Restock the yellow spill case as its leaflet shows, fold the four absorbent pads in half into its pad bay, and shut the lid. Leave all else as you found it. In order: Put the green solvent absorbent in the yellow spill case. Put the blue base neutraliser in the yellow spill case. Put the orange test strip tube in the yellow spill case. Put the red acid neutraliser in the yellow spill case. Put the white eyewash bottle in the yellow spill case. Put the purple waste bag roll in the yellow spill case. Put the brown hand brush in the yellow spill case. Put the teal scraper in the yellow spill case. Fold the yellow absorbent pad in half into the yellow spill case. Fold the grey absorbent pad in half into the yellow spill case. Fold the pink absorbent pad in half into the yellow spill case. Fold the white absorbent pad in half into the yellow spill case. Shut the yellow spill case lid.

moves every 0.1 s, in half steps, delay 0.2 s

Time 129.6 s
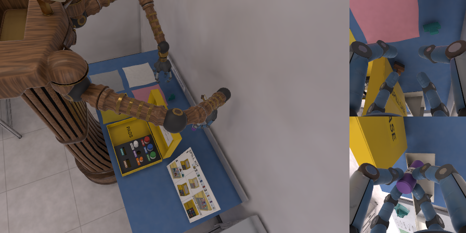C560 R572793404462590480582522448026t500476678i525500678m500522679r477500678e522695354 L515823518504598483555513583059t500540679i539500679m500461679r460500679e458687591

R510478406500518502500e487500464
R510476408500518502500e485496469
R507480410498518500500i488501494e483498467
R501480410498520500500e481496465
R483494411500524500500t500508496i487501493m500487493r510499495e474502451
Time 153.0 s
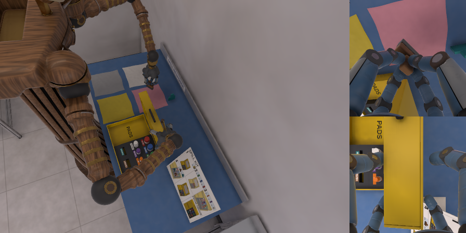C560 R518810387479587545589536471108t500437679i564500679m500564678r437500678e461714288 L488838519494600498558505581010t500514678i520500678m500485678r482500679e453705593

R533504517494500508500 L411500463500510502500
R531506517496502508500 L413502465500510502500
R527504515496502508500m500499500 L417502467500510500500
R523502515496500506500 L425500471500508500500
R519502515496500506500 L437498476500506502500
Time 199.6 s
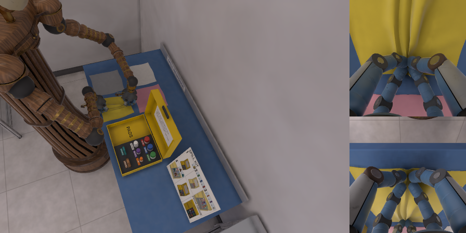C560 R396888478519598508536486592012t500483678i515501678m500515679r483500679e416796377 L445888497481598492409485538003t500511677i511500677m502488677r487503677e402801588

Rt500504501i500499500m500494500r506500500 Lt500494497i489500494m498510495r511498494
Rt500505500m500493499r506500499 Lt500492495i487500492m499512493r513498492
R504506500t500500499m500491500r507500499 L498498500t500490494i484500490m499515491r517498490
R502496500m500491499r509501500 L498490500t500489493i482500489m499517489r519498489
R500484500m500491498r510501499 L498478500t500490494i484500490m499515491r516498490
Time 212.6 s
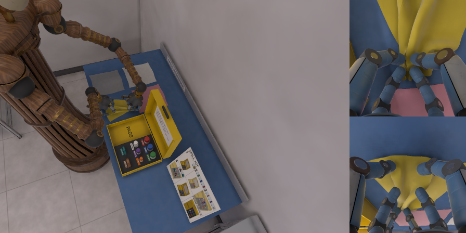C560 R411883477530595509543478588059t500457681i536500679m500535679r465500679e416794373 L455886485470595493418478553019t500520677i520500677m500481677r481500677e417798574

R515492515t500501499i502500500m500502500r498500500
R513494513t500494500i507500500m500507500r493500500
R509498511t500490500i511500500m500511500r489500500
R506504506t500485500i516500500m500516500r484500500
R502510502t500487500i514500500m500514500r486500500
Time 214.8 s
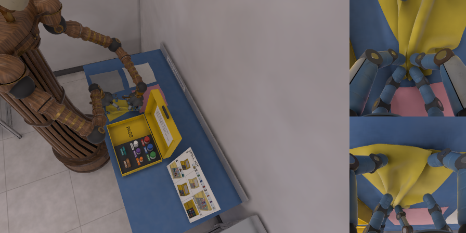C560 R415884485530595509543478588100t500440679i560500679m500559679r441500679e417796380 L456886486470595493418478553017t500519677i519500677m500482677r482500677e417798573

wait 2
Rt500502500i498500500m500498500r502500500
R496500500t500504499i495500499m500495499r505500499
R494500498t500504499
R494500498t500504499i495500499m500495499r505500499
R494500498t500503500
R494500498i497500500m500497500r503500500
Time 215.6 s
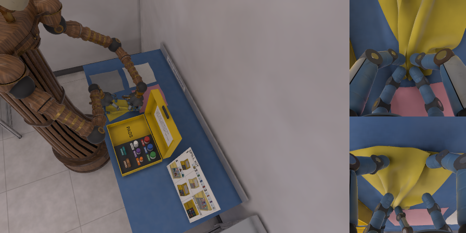C560 R414885485530595509543478588092t500444678i556500678m500555678r445500678e417796380 L456886486470595493418478553017t500519677i519500677m500482677r482500677e417798573

R494502498t500502500i497500500m500497500r503500500
R494502498t500502500i497500500m500497500r503500500
Rt500503500r503500500
R496500496i498500500m500498500
R494500496t500502500i498500500m500498500r502500500
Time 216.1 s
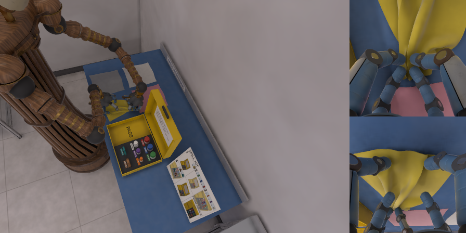C560 R413885484529595509543478588084t500447678i552500678m500551678r449500678e416797379 L456886486470595493418478553017t500519677i519500677m500482677r482500677e417798573

R494500498t500502500i497500500m500497500r502500500
Rt500502500r502500500e506494500
R494500498t500502500i498500500m500498500r502500500
R494500498t500502500i498500500m500498500r502500500
R494500498t500502500i498500500m500498500r502500500
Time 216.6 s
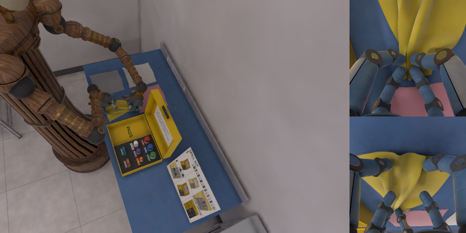C560 R412885484530595509543478588077t500451678i548500678m500548678r452500678e416796379 L456886486470595493418478553017t500519677i519500677m500482677r482500677e417798573

Rt500502500i498500500m500498500r502500500
Rt500502500i498500500m500498500r502500500
Ri498500500m500498500r502500500
Rt500502500i498500500m500498500r502500500
Ri498500500m500498500r502500500
Rt500502500i498500500m500498500r502500500
Ri498500500m500498500r502500500
Rt500502500i498500500r502500500
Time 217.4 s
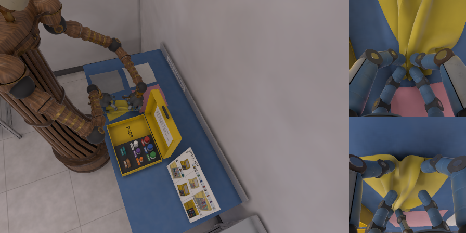C560 R411886484530595509543478588067t500456678i544500678m500543678r457500678e416796379 L456886486470595493418478553017t500519677i519500677m500482677r482500677e417798573

R502498500i498500500m500498500r502500500
R506496502t500502500i498500500r502500500
Ri498500500m500498500r502500500
R498500500t500502500i498500500m500498500
R496500498i498500500r502500500
R496500498t500499500i502500501m500503501r498500501
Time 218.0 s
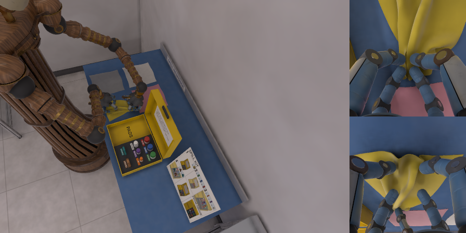C560 R412885484529595509543478588062t500458678i541500678m500540678r460500678e417796380 L456886486470595493418478553017t500519677i519500677m500482677r482500677e417798573

R496500498t500503500i498500501m500498501r502500501
R494500498t500503501
Ri496500501r504500501
Rt500504500i496500500m500496500r504500500
Rt500505500i495500500m500496500r505500500
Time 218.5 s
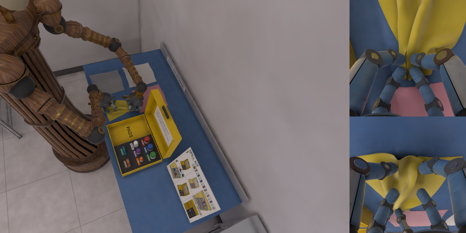C560 R412886484530595509543478588058t500462679i539500679m500539679r461500679e417796379 L456886486470595493418478553017t500519677i519500677m500482677r482500677e417798573

Rt500505500i495500500m500496500r505500500
Rt500505500i495500500m500496500r505500500
Rt500505500i495500500m500496500r505500500
Rt500505500i495500500m500496500r505500500
Rt500505500i495500500m500496500r505500500
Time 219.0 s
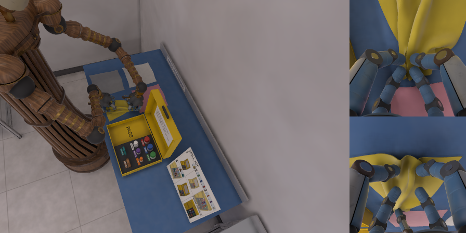C560 R412886484530595509543478588045t500468679i533500679m500533679r468500679e416796379 L456886486470595493418478553017t500519677i519500677m500482677r482500677e417798573

Rt500505500i495500500m500496500r505500500
Rt500505500i495500500m500496500r505500500
Rt500505500i495500500m500495500r505500500
Rt500505500i494500500m500495500r506500500
Rt500505500i494500500m500495500r506500500
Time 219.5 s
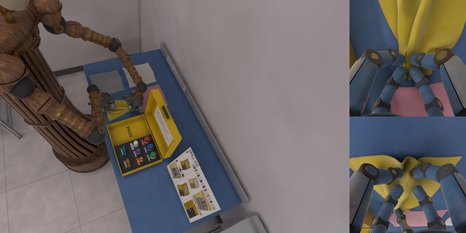C560 R412886484530595509543478588032t500476679i526500679m500528679r475500679e416796379 L456886486470595493418478553017t500519677i519500677m500482677r482500677e417798573

Rt500505500i494500500m500495500r506500500
Rt500505500i494500500m500495500r506500500
Rt500505500i494500500m500495500r506500500
Rt500506500i494500499m500495500r506500499
Rt500506500i493500499m500495500r507500499
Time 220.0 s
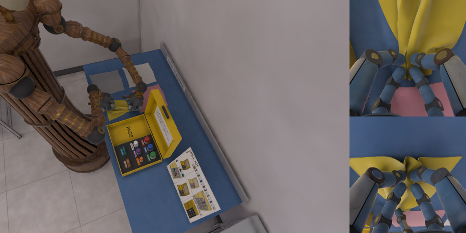C560 R412886484530595509543478588017t500484679i518500680m500521679r483500680e416796379 L456886486470595493418478553017t500519677i519500677m500482677r482500677e417798573

Rt500506500i494500500m500494500r506500500
Rt500507499i493499499m500494500r506500500
Rt500508498i497498498m500494499r508499500
Rt500510499m500493499r509499499
R498498498t500508499m500493499r510499499
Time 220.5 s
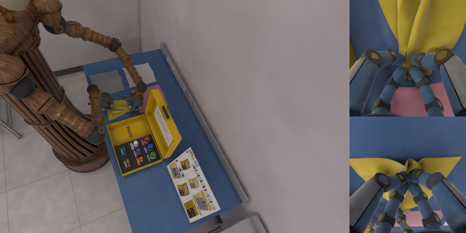C560 R412886484530595509543478588006t500489681i514502682m500514680r489501681e416796379 L456886486470595493418478553017t500519677i519500677m500482677r482500677e417798573

R498494498t500504496m500492499 L500494498
R498490498m499490499 L500488498
R498488500m499489498 L498486500
R496486500t500512496i493500496m499491494r512500494 L498486500
R496486500m499491493 L498484500r501500500
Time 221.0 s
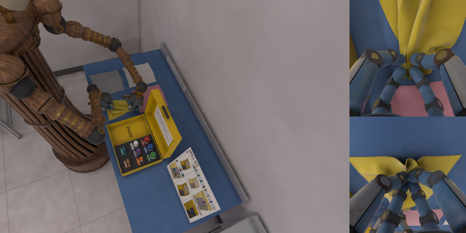C560 R412884484530595509543478588003t500488682i514500680m501511683r490500684e417796379 L456885485470595493418478553017t500519677i519500677m500482677r482500677e417798573

R498486498 L498484500
R500486498 L498486500t500498501i500500502m500500502r501500502
R500486500 L500488500m500501502r501500502
R498488500i494500497 L500488500t500497501i498500501r502500501
L498492500t500496500i496500500m500504500r505500500
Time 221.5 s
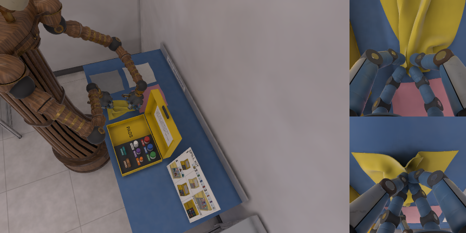C560 R412881484530595509543478588000t500492682i513500679m502511682r490502684e417795379 L456881486470595493418478553017t500518678i519500678m500482678r483500678e417797574

R498496498 Lt500496500i496500500m500505500r505500500
L498498500t500496500i496500500m500505500r505500500
Lt500496500i496500500m500505500r506500500
Rt500504496i497500499m498494496r506498494 Lt500496500i495500500m500506499r506500499
Rm498494497 Lt500495500i495500500m500506499r506500499
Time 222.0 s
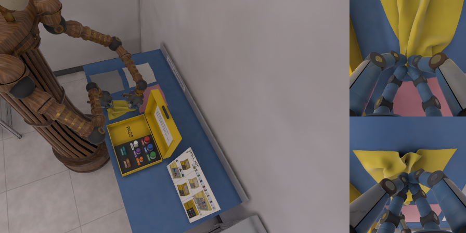C560 R412879484529595509543478588000t500492682i513500679m502511682r490502684e418795379 L456880486470595493418478553007t500513679i515500679m500487679r487500679e418796575

Lt500494500i495500500m500507499
Rt500506496i495500498m499492496r509498495 Lt500494499i493500499
Ri494500497m499491495r510498494 Lt500496498i495500498m500506497r507500497
Lt500493496i491500495m500510495r511500495
Rt500507496m499491495r511498494
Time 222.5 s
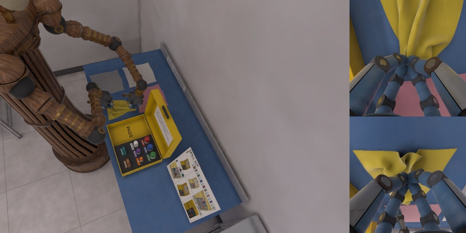C560 R412879484530595509543478588000t500491681i513500679m501511681r489502682e418795379 L456880486470595493418478553002t500510681i512500681m500489681r488499681e418796575

Rr510498495 L498496498
R494494498t500504497i496500498m499494496r507498496 L498488498t500496497i494500497m500507496r507501496
R490488497t500502498i496500499m499497497r504498497 L498480500t500497498i496500498m499504497r504501497e508488503
R486488495500500502500t500494499i502500500m499505499r496499498 L500474502500500498500t500505498i503500498m499496497r496501497e510486507
R484490495498500506500t500500499i498501500m499500499r501499498 L502470504500500494500t500500499i498500499m500501498r501500498e507486510
R482494493497500510500t500495498i503501499m499505499r496499498 L505470508503500490500t500504499i503500499m500496499r496500498
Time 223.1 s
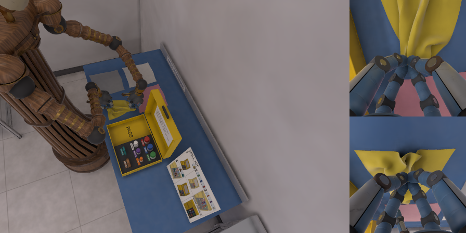C560 R410878483529595509543478588002t500489680i513499679m501511680r488501681e418795378 L456877486470595493418479553003t500511680i512500680m500489681r489500681e418795575

R480498493495498516500t500499499i500501499m499501499r499499499 L511472513503500486500t500502500i502500500m500498500r498500500
R480504493495498518500t500493499i506500499m500507499r494500499 L513474515503500484500t500507499i507500499m500493499r493500499
R480506495493500520500t500498500i503500500m500503500r498500500 L513474517505500484500t500502500i502500500m500498500r498500500
R478506495493500522500t500493500i508500500m500507500r493500500e504496504 L513472517505500484500t500506500i506500500m500493500r494500500
R478506493495498522500t500497501i503500501m500503501r496500501 L513472517505500482500t500503500i503500500m500497500r497500500
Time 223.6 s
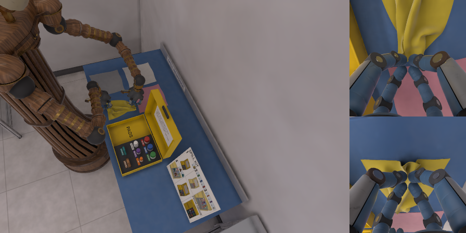C560 R406878481517598506545487589013t500483679i516500678m500516678r484500678e418794378 L460870489482598495416487553014t500517679i517500679m500484678r484500679e418792581

R482508493495498520500t500492500i508500500m500508500r491500500 L513474519505500482500t500508500i508500500m500492500r492500500
R482510493495500518500t500498500i503500500m500503500r497500500 L511476517503500484500t500502500i503500500m500497500r497500500
R484516493495500514500t500493500i508500500m500508500r493500500 L511476515503500486500t500506500i507500500m500493500r493500500
R488522495497500510500t500490500i511500500m500511500r489500500 L511478513503500488500t500502500i503500500m500497500r497500500
R492524497t500484500i516500500m500516500r484500500 L507484509503500490500t500508500i508500500m500492500r492500500
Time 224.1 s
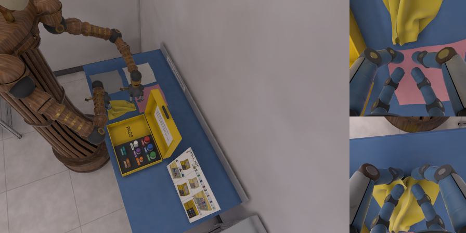C560 R400881480499600500545500589027t500476679i523500678m500523678r477500679e417795379 L464863495497600499415498553027t500524679i523500679m500477679r477500679e417788586

R496522498t500483500i518500500m500518500r482500500 L504490506503500492500t500511500i512500500m500488500r488500500
R500514498t500482500i519500501m500519501r481500501 L502494502502500494500t500516500i516500500m500484500r484500500
R500504498t500483500i519500501m500519501r481500501 Lt500517500i518500500m500482500r481500500
Rt500488500r486500500 L498498498t500518500i519500500m500481500r481500500
Rt500493500i508500500m500508500 Lt500518500i519500500m500481500r481500500
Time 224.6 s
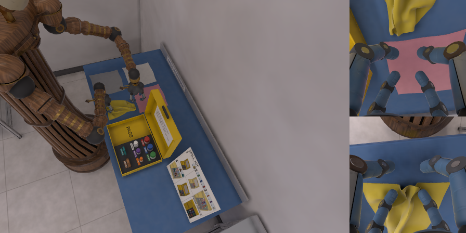C560 R399886479496600499545503589074t500453679i546500679m500546679r454500679e416797379 L467861497505600501415504553058t500539679i538500678m500462678r462500678e416786589

Lt500518500i519500500m500481500r481500500
Lt500516500i518500500m500482500r482500500
hold
hold
R498502498
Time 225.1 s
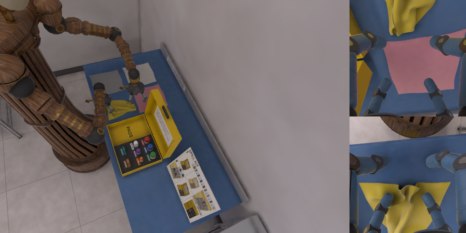C560 R399886479496600499545503589094t500443679i557500679m500557679r443500679e416797379 L467860497505600501415503553112t500567679i565500679m500435678r434500679e417786589

R498504498
R496506500
R496506500
R496506498
R498504498
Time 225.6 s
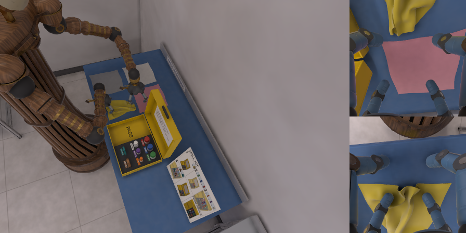C560 R399887480496600499545503589094t500443679i557500679m500557679r443500679e416797379 L467860497504600501415503553119t500569679i569500678m500430678r430500678e417786589

R498502498
R498502498
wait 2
R494502498t500496500i504500500m499505500r495500501
R492500495t500497500i503500500m499504500r496500501
R490500495t500493500i508500500m500510500r490500501
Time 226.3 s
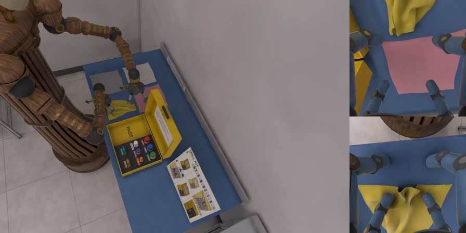C560 R399888479496600499545502589094t500443679i557500679m500557679r443500679e415797379 L467861497504600501415503553119t500569679i569500678m500430678r430500678e417786589

R490502495t500498500i502500500m500504500r494499500
R490502495t500494500i507500500m500506500r488497500
R492502495t500498500i502500500m501502500r491496500
R492502495t500493500i507500500m502508500r486496500
R492502495t500498500i502500500m502505500r490497500
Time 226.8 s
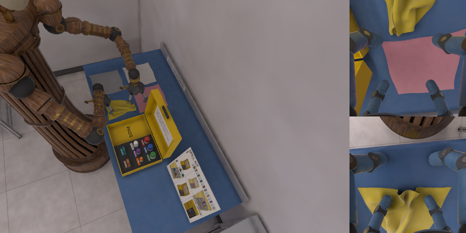C560 R397888479497600499545502589110t500436679i564500679m498565679r436502679e415798379 L467860497505600501415503553119t500569679i569500678m500430678r430500678e417786589

R490500495t500493500i507500500m502510500r486498500
R490500495t500497500i503500500m501506500r491498500
R492500495t500492500i508500500m501508500r488498500
R492500495t500497500i504500500m500501500r493499500
R490500495t500492500i509500500m500506500r489499500
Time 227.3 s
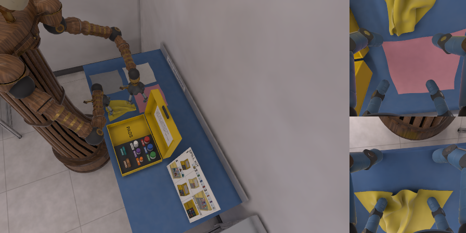C560 R395888478496600499545502589125t500429679i570500679m500574679r423499678e414798378 L467861497504600501415503553119t500569679i569500678m500430678r430500678e417786589

R490500495t500497500i504500500m500502500r494500500
R490500495t500492500i508500500m500507500r490499499
R490500495t500489500i511500500m500511500r486499499
Rt500488500i512500500m500512500r485499499
Rm500512500r493500500
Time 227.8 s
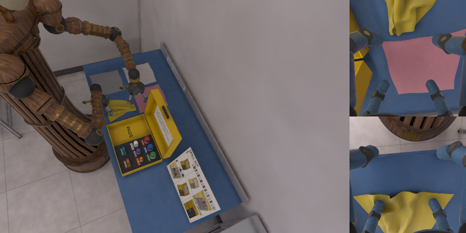C560 R393888477496600499545502589141t500420679i580500679m500580679r412499678e414798378 L467860497505600501415503553119t500569679i569500678m500430678r430500678e417786589

Rm500509500r504501501
Rr508501501
Rm500505500
Rm500503499r506501501
R498498500m500502499
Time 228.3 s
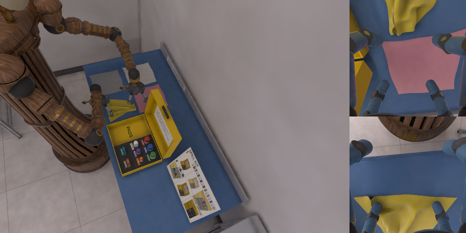C560 R393888477496600499545502589164t500410679i590500679m500593679r406499678e414799377 L467860497504600501415503553119t500569679i569500678m500430678r430500678e417786589

R498494500m500500499r505501501
R498490500m500497500
R498486498r501500500
R500484498t500501500i499500500m500497501r501500500
R504488498t500507500i494500500m500492501r506500500
R506494496t500511500i490500500m500488500r511500500e510490501
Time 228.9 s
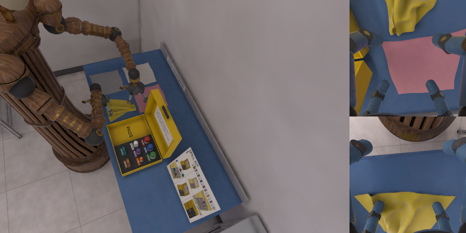C560 R393886477496600499545502589164t500409679i590500679m500593679r411500679e414798377 L467860497504600501415503553119t500569679i569500678m500430678r430500678e417786589

R510498495t500510500i489500500m500489500
R512500493t500506500i496500500m500496500r504500500
R512500493t500499500i501500500r499500500
R510500495t500496500i496500500m500495500r505500500
R508500495i499500500m500499500r501500500
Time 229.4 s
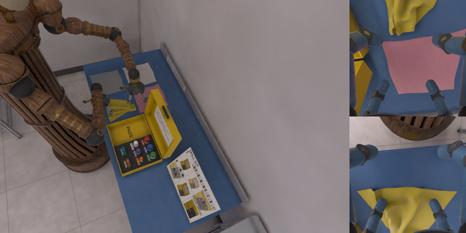C560 R396884477496600499545502589141t500421679i580500679m500581679r421500679e416796376 L467861497504600501415503553119t500569679i569500678m500430678r430500678e417786589

R508498495t500503500i497500500m500497500
R506498496t500506500i496500500m500496500r504500500
Rt500503500i499500500m500499500r499500500
Rt500502500i498500500m500497500r503500500
R498500498t500500499i502500500m500501500r498500500
